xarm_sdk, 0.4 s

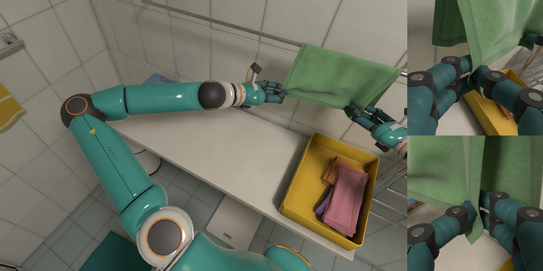R 616 19 1179, 56 81 -16, 78 -59 -22, 0, tips 0 -5 147, 12 4 147, -12 4 148. L 537 216 1202, 80 -52 -28, -49 -85 19, 0, tips 0 6 146, 12 -4 147, -12 -4 147. Base. Camera -7 93 1667, 48 37 -79, 58 -81 -2
right.set_servo_cartesian([615.8, 19.4, 1178.9, -127.0, -74.3, 1.1])
right.set_gripper_position(0)
right.move_thumb(0.0, -4.6, 146.7)
right.move_index(11.5, 4.1, 147.5)
right.move_middle(-11.5, 4.3, 148.1)
left.set_servo_cartesian([536.7, 216.0, 1202.3, 146.0, -70.1, 2.5])
left.set_gripper_position(0)
left.move_thumb(0.0, 5.9, 146.2)
left.move_index(11.5, -4.0, 147.1)
left.move_middle(-11.5, -4.2, 147.4)
base.move(0.0, 0.0, 0.0)

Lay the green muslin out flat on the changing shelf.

right.set_servo_cartesian([593.2, 16.7, 1189.6, -132.8, -71.6, 2.2])
right.move_thumb(0.0, 13.4, 137.1)
right.move_index(11.5, -10.0, 140.8)
right.move_middle(-11.5, -11.2, 140.6)
left.set_servo_cartesian([542.8, 214.9, 1200.8, 146.2, -69.3, 2.8])
left.move_thumb(0.0, -12.0, 136.6)
left.move_index(11.5, 9.6, 140.5)
left.move_middle(-11.5, 10.0, 140.7)
base.move(0.0, 0.1, 0.0)
